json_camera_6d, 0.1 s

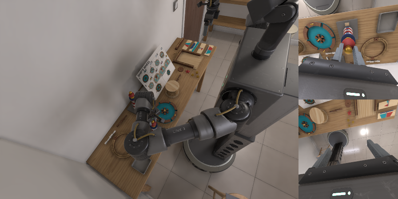R 389 -470 963, 14 53 84, 48 -78 41, 110. L 22 146 956, 12 52 84, -77 58 -25, 30. Base. Camera 1118, -14 -53 -84
{"right": {"position": [0.389, -0.470, 0.963], "rotation": [-0.866, -0.347, 0.360, 0.481, -0.776, 0.409], "gripper": 0.110}, "left": {"position": [0.022, 0.146, 0.956], "rotation": [0.624, 0.622, -0.474, -0.772, 0.584, -0.251], "gripper": 0.030}, "base": [0.000, 0.000, 0.000]}

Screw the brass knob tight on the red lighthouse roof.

{"right": {"position": [0.389, -0.470, 0.963], "rotation": [-0.866, -0.347, 0.360, 0.481, -0.776, 0.409], "gripper": 0.110}, "left": {"position": [0.022, 0.147, 0.956], "rotation": [0.737, 0.522, -0.430, -0.666, 0.672, -0.324], "gripper": 0.010}, "base": [0.000, 0.000, 0.000]}
